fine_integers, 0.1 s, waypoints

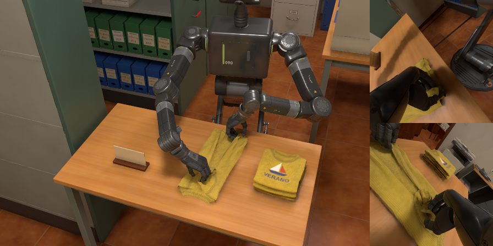R 602 -95 35, 0 0 -100, -8 100 0, 26, tips 15 27 124, 21 67 125, 4 67 125, -13 67 122, -28 69 109. L 316 45 31, 4 26 -96, 17 95 26, 22, tips 15 -29 124, 21 -66 125, 4 -66 125, -12 -67 121, -28 -68 109. Base. Camera 1717 157 1260, -75 -20 -64, -22 98 -5
60200,-9479,3541,1266,-31352,-50,2553,1519,2655,12398,2097,6721,12505,422,6694,12508,-1275,6681,12184,-2753,6950,10901,31586,4465,3125,2664,30843,4154,2171,1505,-2928,12401,2087,-6615,12485,396,-6584,12488,-1208,-6661,12144,-2775,-6838,10891,0,0,0

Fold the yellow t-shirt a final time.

60278,-9350,3464,1270,-31351,-49,2607,1507,2668,12398,2071,6762,12491,420,6686,12511,-1280,6700,12190,-2749,6964,10901,31588,4480,3133,2662,30843,4152,2444,1504,-2720,12432,2085,-6692,12496,398,-6652,12505,-1206,-6771,12143,-2772,-6931,10885,0,0,0
